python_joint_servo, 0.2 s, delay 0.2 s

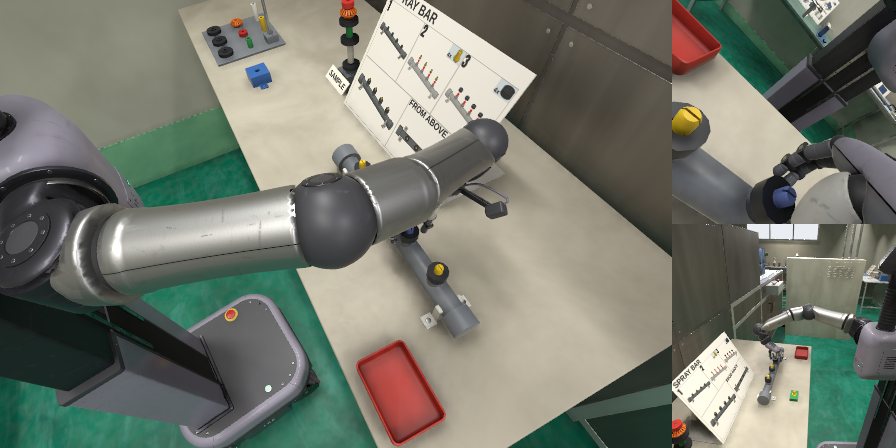R joints 101 36 51 57 136 100 32, 492 -242 82, 1 0 -100, -94 35 -1, 44, tips 13 11 105, 20 68 106, 6 68 105, -8 34 55. Torso joints 773. Base. Camera 231 -478 629, 25 50 -83, 83 -55 -8
arm.servo_j([1.763, 0.621, 0.893, 1.003, 2.378, 1.741, 0.557])
arm.gripper.move(0.044)
arm.move_thumb(0.013, 0.011, 0.105)
arm.move_index(0.020, 0.068, 0.106)
arm.move_middle(0.006, 0.068, 0.105)
arm.move_ring(-0.008, 0.034, 0.055)
torso.move(0.773)
base.move(0.000, 0.000, 0.000)

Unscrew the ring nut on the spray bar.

arm.servo_j([1.887, 0.954, 0.850, 1.329, 2.564, 1.207, 1.400])
arm.move_thumb(0.013, 0.010, 0.105)
arm.move_index(0.020, 0.069, 0.106)
